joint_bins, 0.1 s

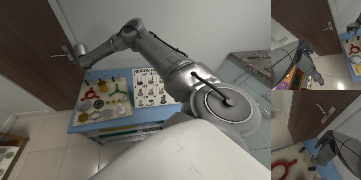R joints 93 32 -106 76 66 -43 74, 820 -49 166, -2 0 -100, 99 14 -2, 23, tips 14 22 134, 17 75 135, 6 47 80, -10 43 71. L joints 62 69 -19 124 75 -107 57, 583 315 464, 0 0 -100, -100 0 0, 104, tips 9 10 133, 25 -112 135, 7 -113 135, -11 -113 131. Torso joints 748. Base. Head -35 50. Camera 120 -42 641, 52 -37 -77, -57 -82 0

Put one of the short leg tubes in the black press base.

123 116 128 110 130 129 125 48 128 126 129 128 132 129 128 128 130 127 128 129 128 128 128 128 128 128 128 255 128 128 128 128 128 128 128 128 128 128 128 128 128 128 128 128 128 128
